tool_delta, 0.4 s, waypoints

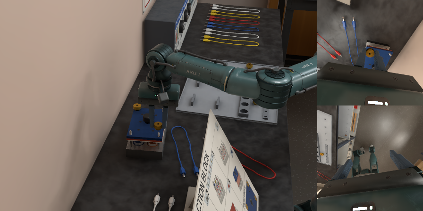R 781 562 1644, 0 100 0, 94 0 35, 110. L 11 753 1129, -1 100 -1, -99 -1 11, 24. Base. Camera 889, 1 52 85, 100 -2 0

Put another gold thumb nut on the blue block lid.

R500500500 L496500503500500500494 B500500500
